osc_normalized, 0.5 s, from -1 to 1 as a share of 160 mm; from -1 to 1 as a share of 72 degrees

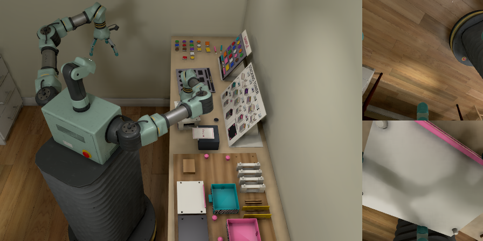R 576 -206 76, -1 1 -100, -80 -60 0, 142, tips 0 -80 146, 71 41 146, -71 41 146. L 561 329 308, 0 0 -100, 0 -100 0, 142, tips 0 82 147, 71 -41 147, -71 -41 147. Base. Camera -588 -769 1391, 60 31 -74, 48 -88 2

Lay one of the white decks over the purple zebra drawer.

[-0.001, -0.006, 0.079, 0.000, 0.000, 0.000, -1.00, 0.006, -0.105, -0.049, 0.151, 0.065, -0.069, -0.159, 0.064, -0.069, 0.000, 0.000, 0.000, 0.000, 0.000, 0.000, -1.00, 0.000, 0.000, 0.000, 0.000, 0.000, 0.000, 0.000, 0.000, 0.000, 0.000, 0.000, 0.000]
